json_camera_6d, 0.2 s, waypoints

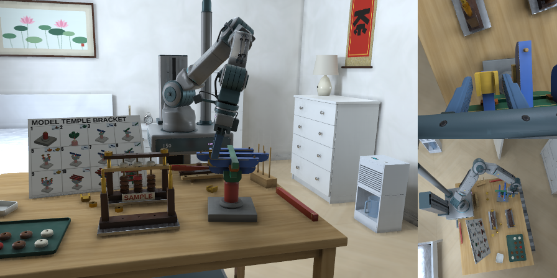R 18 41 1021, -23 95 20, 0 -20 98, 44. Base. Camera 1217, 1 -98 -20
{"arm": {"position": [0.018, 0.041, 1.021], "rotation": [-0.972, -0.229, -0.048, 0.000, -0.205, 0.979], "gripper": 0.044}, "base": [0.000, 0.000, 0.000]}

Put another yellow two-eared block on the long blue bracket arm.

{"arm": {"position": [0.018, 0.035, 1.020], "rotation": [-0.972, -0.229, -0.048, 0.000, -0.205, 0.979], "gripper": 0.044}, "base": [0.000, 0.000, 0.000]}
